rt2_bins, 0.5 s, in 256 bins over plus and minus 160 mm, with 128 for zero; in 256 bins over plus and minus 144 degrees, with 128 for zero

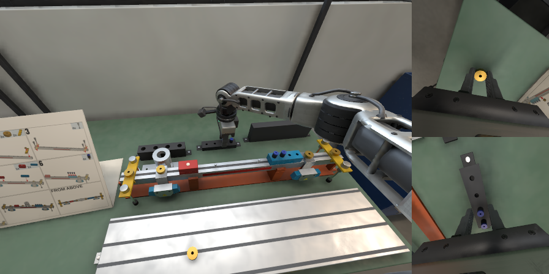R 547 -133 35, 1 0 -100, 100 -1 1, 34. L 188 564 13, 0 0 -100, 97 25 0, 25. Base. Head -7 46. Camera 120 -10 506, 69 -8 -72, -12 -99 0

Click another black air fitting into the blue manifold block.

0 128 128 128 128 128 128 255 128 128 128 128 128 128 254 128 128 128 128 128
